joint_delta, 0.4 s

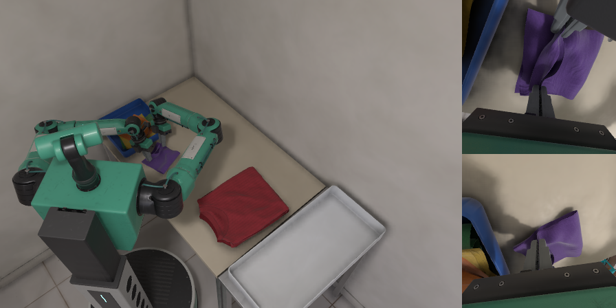R joints 81 17 -99 72 -78 92 93, 594 -69 37, -38 -5 -92, -56 -78 28, 3. L joints 70 22 -87 100 -97 77 -126, 499 -19 34, -15 -23 -96, -35 -90 27, 2. Torso joints 641. Base. Camera -599 -552 1543, 61 7 -79, 11 -99 0

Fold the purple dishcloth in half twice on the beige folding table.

R499490497486501509499502 L494507503502500490497498 B500500500
